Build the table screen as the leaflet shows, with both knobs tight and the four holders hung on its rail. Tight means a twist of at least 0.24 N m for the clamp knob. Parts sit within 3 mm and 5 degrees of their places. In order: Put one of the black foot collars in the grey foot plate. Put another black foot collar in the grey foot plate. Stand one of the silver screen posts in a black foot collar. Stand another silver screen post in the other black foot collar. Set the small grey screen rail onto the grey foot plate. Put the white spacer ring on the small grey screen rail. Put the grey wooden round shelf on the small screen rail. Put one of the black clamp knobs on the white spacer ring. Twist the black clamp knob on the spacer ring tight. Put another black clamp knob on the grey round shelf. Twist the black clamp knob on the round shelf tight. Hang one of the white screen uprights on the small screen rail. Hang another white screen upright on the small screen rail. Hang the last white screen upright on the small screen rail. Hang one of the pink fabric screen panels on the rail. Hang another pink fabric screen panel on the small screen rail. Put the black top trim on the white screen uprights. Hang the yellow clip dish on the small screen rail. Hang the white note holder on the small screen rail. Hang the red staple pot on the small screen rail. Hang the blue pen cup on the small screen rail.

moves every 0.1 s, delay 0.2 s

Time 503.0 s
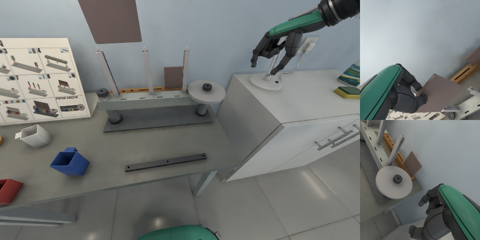C547 R569538341499600500434499575029t515516624i515577626m506544574r490540566l479539560e613549271 L463492341478598499517503402000t517461624i516445625m507455563r490457556l479459551e430495267 E492530

hold
hold
Lt499491497
hold
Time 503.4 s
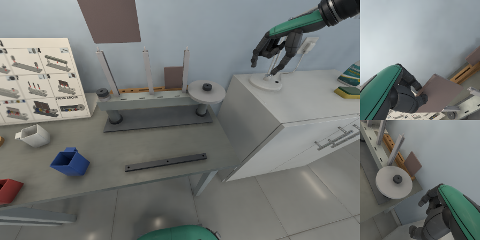C547 R569538341499600500434499575029t515516624i515577626m506544574r490540566l479539560e613549271 L463492341478598499518503402000t517461624i516445625m507455563r490457556l479459551e430494267 E492530

hold
hold
hold
hold
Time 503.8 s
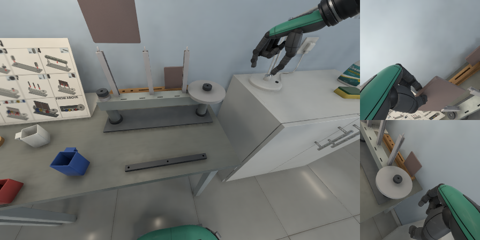C547 R569538341499600500434499575029t515516624i515577626m506544574r490540566l479539560e613549271 L463492341478598499518503402000t516461624i516445625m507455563r490457556l479459551e430494267 E492530

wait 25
L500500499501501500500
L500501499501502499500
L500502499501502499500
L500502499501502499500
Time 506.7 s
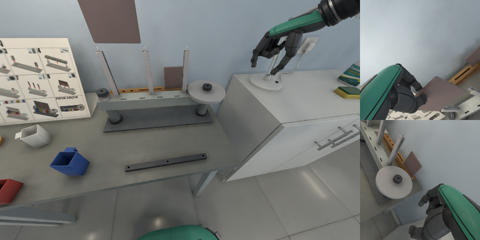C547 R569538341499600500434499575029t515516624i515577626m506544574r490540566l479539560e613549271 L463492341478598500517504401000t516461624i516445625m507455563r490457556l479459551e430495267 E492530

hold
L500501500500502499500
L501502500500503499500
L500502500
